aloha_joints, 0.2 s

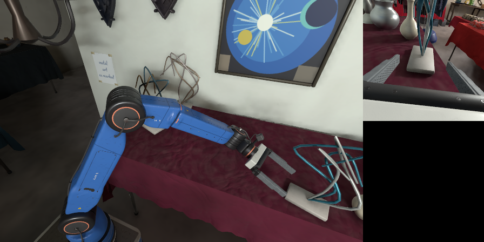R joints 51 25 97 -90 51 -64, 647 -881 59, -27 -90 -34, -96 29 0, 128. Camera 60 -653 684, 75 31 -58, 38 -92 1
[0.897, 0.441, 1.691, -1.564, 0.888, -1.122, 1.00]

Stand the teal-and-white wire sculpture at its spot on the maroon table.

[0.910, 0.457, 1.678, -1.577, 0.877, -1.114, 1.00]
